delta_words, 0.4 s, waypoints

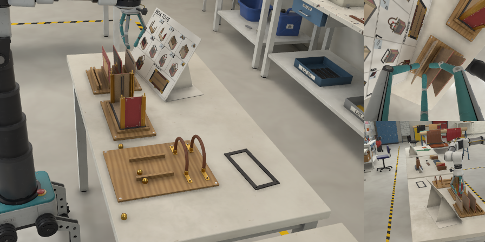R -169 747 1806, 0 100 0, -95 0 -33, 30, tips 0 -21 199, 18 11 200, -19 11 199. Base. Camera 909, 4 53 85, 100 -8 0

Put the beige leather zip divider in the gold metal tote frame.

R right 1 down 54 away 2 tipaway 0 open 1t500500500i500500500m500500500 B500500500
